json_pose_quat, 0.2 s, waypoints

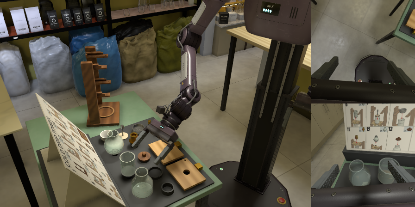R 589 -214 150, 87 -10 -48, -13 -99 -4, 110. L 255 200 255, 34 -1 -94, 0 -100 1, 110. Base. Camera 1144 289 866, -64 -53 -56, -63 77 0
{"right": {"position": [0.589, -0.214, 0.150], "rotation": [0.017, 0.857, -0.066, 0.511], "gripper": 0.110}, "left": {"position": [0.255, 0.200, 0.255], "rotation": [0.004, 0.985, -0.001, 0.173], "gripper": 0.110}, "base": [0.000, 0.000, 0.000]}

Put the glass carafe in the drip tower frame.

{"right": {"position": [0.584, -0.198, 0.141], "rotation": [0.037, 0.860, -0.075, 0.504]}, "left": {"position": [0.255, 0.199, 0.255]}}
